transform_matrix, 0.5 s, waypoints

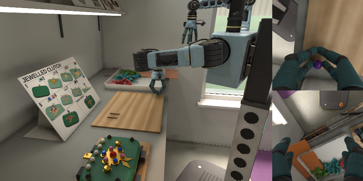R 365 -249 327, 0 0 -100, 0 100 0, 112, tips 19 -66 131, 19 66 131, -19 66 131, -19 -66 131. L 408 62 39, -9 11 -99, 79 62 0, 0, tips 19 5 131, 19 -7 131, -19 -16 131, -19 17 131. Base. Camera -167 1001 476, 58 -73 -36, -78 -62 0
right matrix: -1.000 0.000 -0.002 0.365 0.000 1.000 0.002 -0.249 0.002 0.002 -1.000 0.327; gripper: 0.112; thumb: 0.019 -0.066 0.131; index: 0.019 0.066 0.131; middle: -0.019 0.066 0.131; ring: -0.019 -0.066 0.131
left matrix: -0.612 0.786 -0.092 0.408 0.778 0.619 0.111 0.062 0.144 -0.004 -0.990 0.039; gripper: 0.000; thumb: 0.019 0.005 0.131; index: 0.019 -0.007 0.131; middle: -0.019 -0.016 0.131; ring: -0.019 0.017 0.131
base: 0.000 0.000 0.000

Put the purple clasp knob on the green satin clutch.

left matrix: -0.486 0.871 -0.072 0.376 0.862 0.491 0.121 0.219 0.141 -0.003 -0.990 0.089; thumb: 0.019 -0.001 0.128; index: 0.019 0.003 0.126; middle: -0.019 -0.006 0.127; ring: -0.019 0.007 0.127
